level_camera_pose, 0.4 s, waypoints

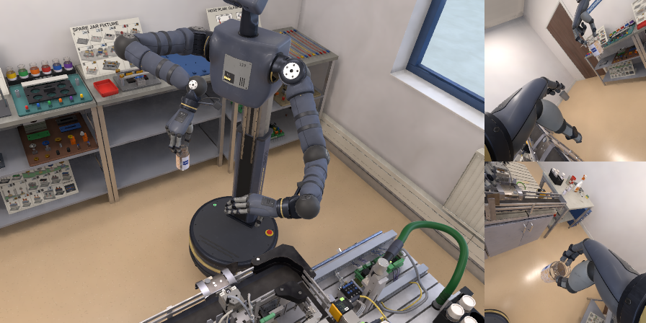R -142 891 1087, 0 100 0, -51 0 -86, 30, tips 15 24 124, 23 69 125, 6 68 125, -10 43 55, -22 42 51. L 81 954 844, -49 86 12, 84 50 -21, 96, tips 15 12 123, 21 -106 124, 4 -106 125, -13 -107 122, -28 -104 102. Base. Camera 1247, 5 65 76, 100 -8 0
R464723522500600500449500414030t500500500i500500500m500500500r500500500l500500500 L520738461451586512584550479096t500500500i500500500m500500500r500500500l500500500 B500500500

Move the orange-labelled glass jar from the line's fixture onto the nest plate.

R465723521500600500449500414015t502520495i499489497m500492497l501499501 L520739461451586512584550479096 B447506373
